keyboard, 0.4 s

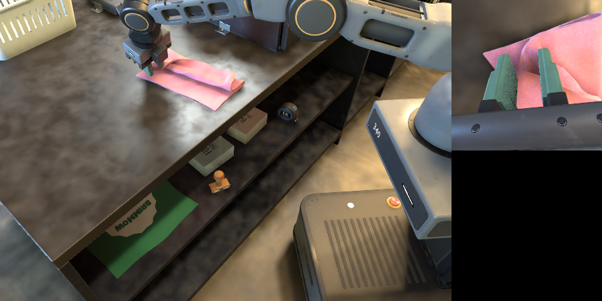R -186 523 743, -9 94 34, 66 -20 73, 26. Camera 1322, -1 75 66, 100 1 0

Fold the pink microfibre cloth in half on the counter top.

> d7 r35 s6 q2 l1
